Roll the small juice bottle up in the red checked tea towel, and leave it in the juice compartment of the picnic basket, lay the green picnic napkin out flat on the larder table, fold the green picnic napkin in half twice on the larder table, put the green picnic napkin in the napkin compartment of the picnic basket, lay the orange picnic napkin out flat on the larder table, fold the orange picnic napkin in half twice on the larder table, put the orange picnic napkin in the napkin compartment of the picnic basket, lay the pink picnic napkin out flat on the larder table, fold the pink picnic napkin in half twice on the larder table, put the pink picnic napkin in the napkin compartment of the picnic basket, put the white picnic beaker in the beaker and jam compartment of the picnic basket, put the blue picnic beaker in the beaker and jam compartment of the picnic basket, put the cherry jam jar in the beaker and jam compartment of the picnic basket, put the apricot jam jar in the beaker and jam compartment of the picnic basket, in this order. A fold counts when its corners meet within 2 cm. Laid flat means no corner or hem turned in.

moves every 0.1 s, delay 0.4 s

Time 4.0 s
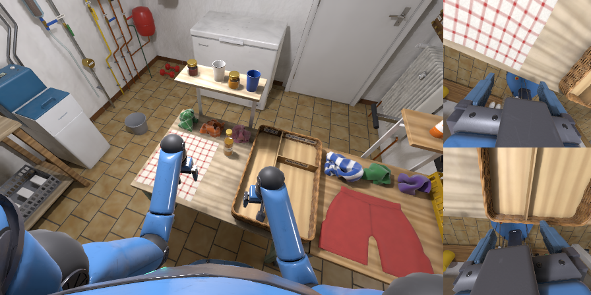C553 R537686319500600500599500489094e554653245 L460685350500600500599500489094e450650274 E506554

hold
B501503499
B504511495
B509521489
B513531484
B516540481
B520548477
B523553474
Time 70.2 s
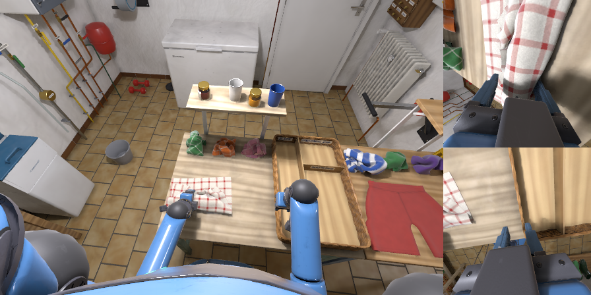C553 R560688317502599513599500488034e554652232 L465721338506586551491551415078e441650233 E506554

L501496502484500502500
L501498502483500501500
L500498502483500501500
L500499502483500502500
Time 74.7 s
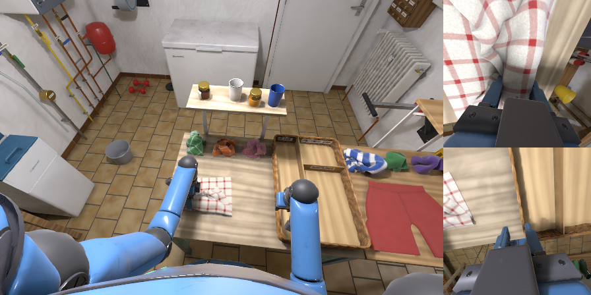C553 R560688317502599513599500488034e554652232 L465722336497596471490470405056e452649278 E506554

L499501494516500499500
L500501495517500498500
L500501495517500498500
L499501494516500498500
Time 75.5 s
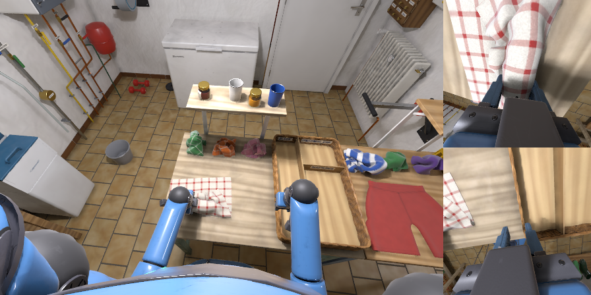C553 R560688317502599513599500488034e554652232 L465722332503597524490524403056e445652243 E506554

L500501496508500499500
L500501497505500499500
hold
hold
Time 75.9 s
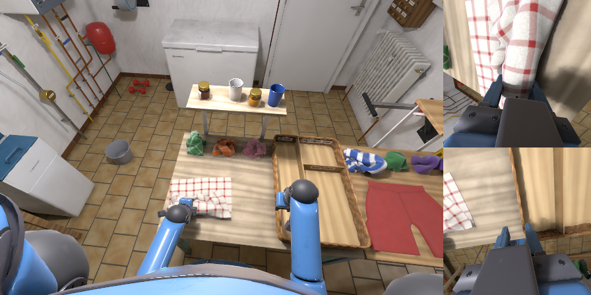C553 R560688317502599513599500488034e554652233 L464722330505589546490546412056e440649230 E506554

hold
hold
L500501499500501500522
hold
hold
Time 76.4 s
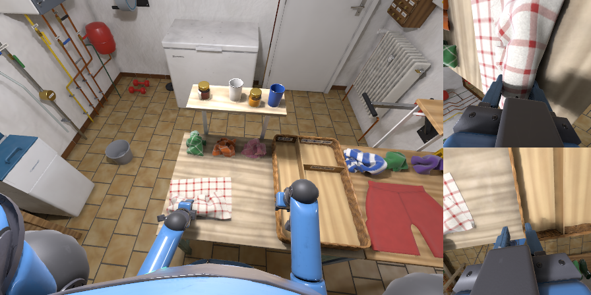C553 R560688317502599513599500488034e554652232 L464722329506586551491552415056e439648226 E506554

hold
hold
hold
hold
hold
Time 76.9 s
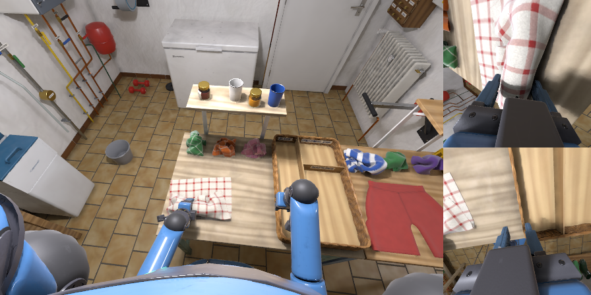C553 R560688317502599513599500488034e554652232 L464721330507585552490552415076e439648226 E506554

hold
hold
L499501496
L499498494
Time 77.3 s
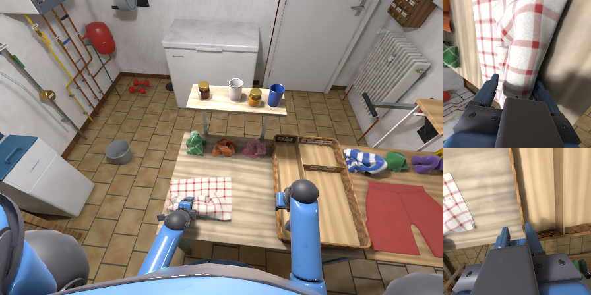C553 R560688317502599513599500488034e554652232 L464721330506585552490552415077e439648226 E506554

L499493492498499500500
L499488494495500501500
L499488495492500501500
L499490498489500501500
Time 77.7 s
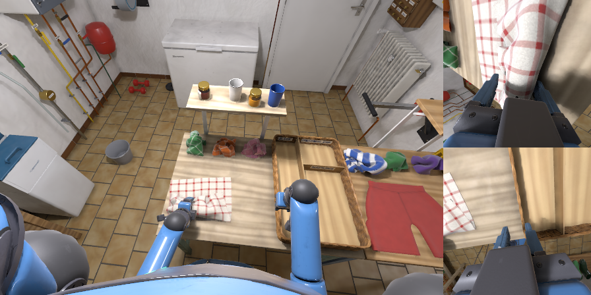C553 R560688317502599513599500488034e554652232 L464721328506586551490552415078e438647225 E506554

L499492499486500501500
L499495500484500502500
L500497502484500502500
L500498503484500502500
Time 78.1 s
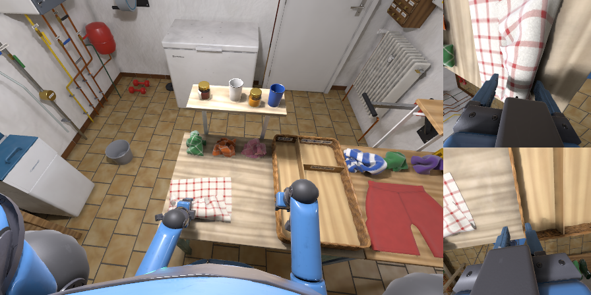C553 R560688317502599513599500488034e554652233 L464716326505591541490541410078e439648227 E506554

L500498504484500502500
L500498504485500501500
L500499503488500501500
L500499501493500501500
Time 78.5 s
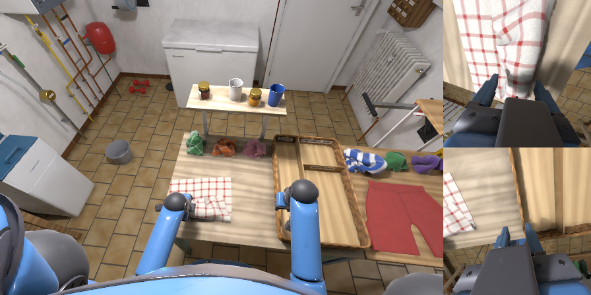C553 R560688317502599513599500488034e554652232 L463715326503598521489522403078e442650235 E506554

L501499500
L500500500499500500500
L500500500
hold
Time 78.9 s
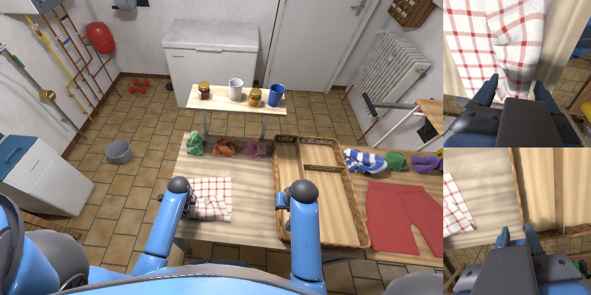C553 R560688317502599513599500488034e554652232 L464714328500600501489501401078e446652249 E506554

hold
L500500500501500500496
L500501499502500500500
L499501498505500500500
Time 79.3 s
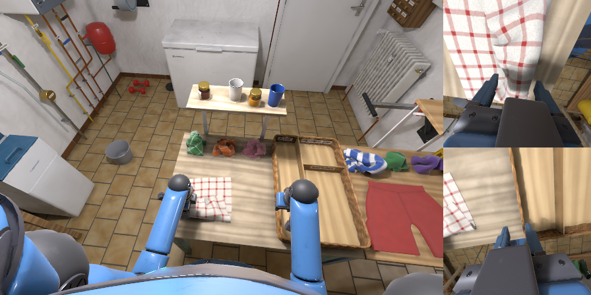C553 R560688317502599513599500488034e554652233 L464714328500600500489500401078e446652250 E506554

L499501498509500499506
L499503498513500498500
L499503498515500498500
L499503498515500499500
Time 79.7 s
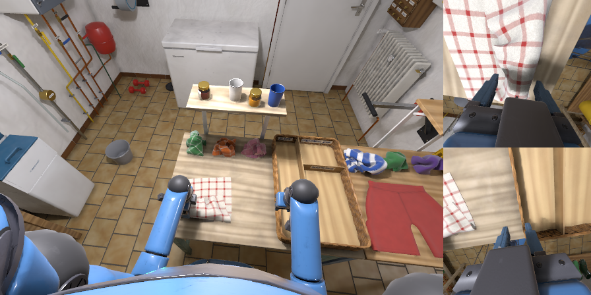C553 R560688317502599513599500488034e554652232 L464715328500600504489504401074e446652247 E506554

L499503499515500499500
L500503500515500498500
L500505501515500498500
L500507502513500499500
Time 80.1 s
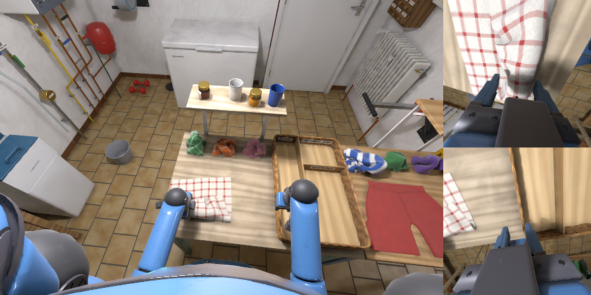C553 R560688317502599513599500488034e554652232 L463716327503598522489522403074e443651238 E506554

L500508503510500499500
L500509505506500499500
L500509505
L501506504501500500500
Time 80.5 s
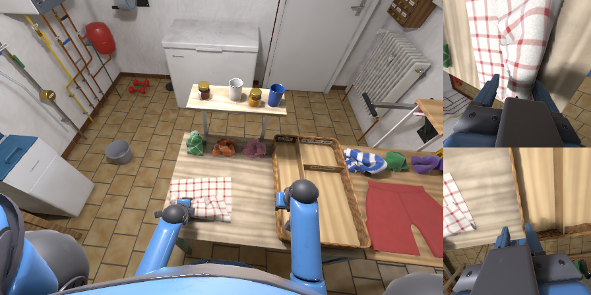C553 R560688317502599513599500488034e554652233 L463718327505589545490545411074e439648226 E506554

L501503502
hold
hold
hold
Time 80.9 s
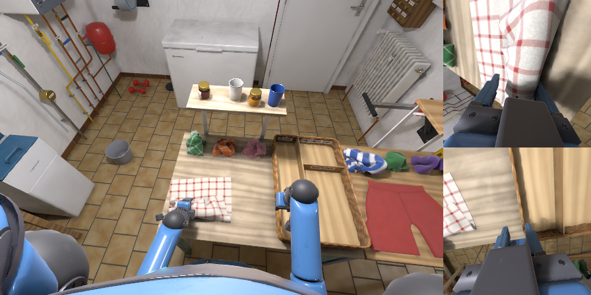C553 R560688317502599513599500488034e554652233 L463721329506587549490550414074e440648226 E506554

L500501499500500500494
L499502499
L499502499500500500494
hold
L500501500500500500494
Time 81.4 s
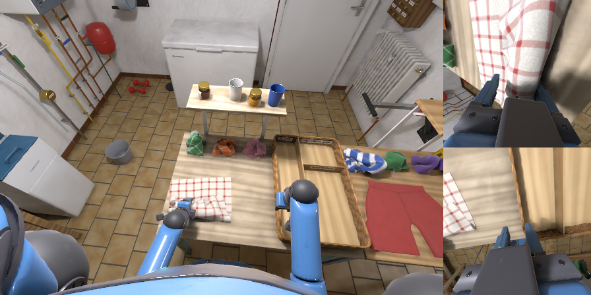C553 R560688317502599513599500488034e554652233 L463722329506587550490550414073e440648226 E506554

hold
L500500500500500500494
hold
L500499500500500500494
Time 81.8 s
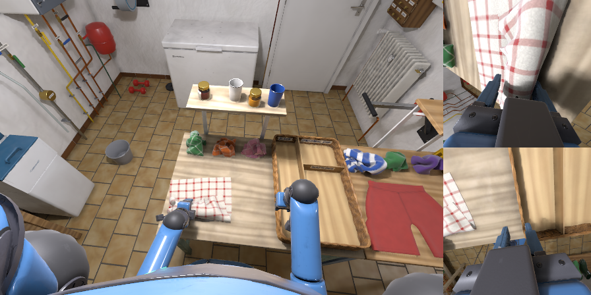C553 R560688317502599513599500488034e554652233 L463722329506587549490550414062e439648226 E506554

hold
L500499501501500500494
hold
hold
